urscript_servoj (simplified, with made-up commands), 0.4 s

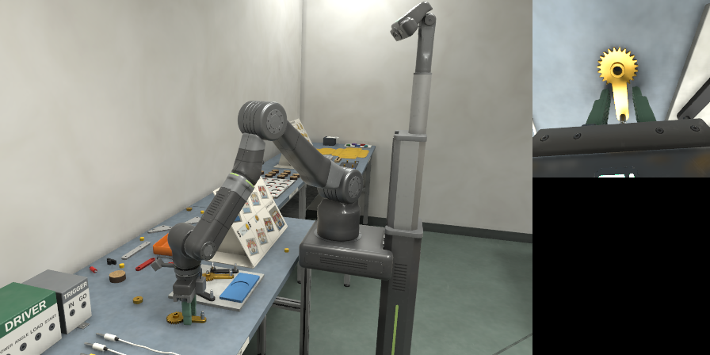R joints -62 63 74 0 43 51, 383 477 13, 0 0 -100, 20 -98 0, 31. Torso joints 534. Base. Camera -126 1334 644, 31 -92 -24, -95 -32 0
servoj([-1.0885, 1.0987, 1.2890, 0.0008, 0.7536, 0.8850])
rq_move(182)
set_torso([0.534])
set_base([0.000, 0.000, 0.0000])

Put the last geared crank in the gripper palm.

rq_move(254)
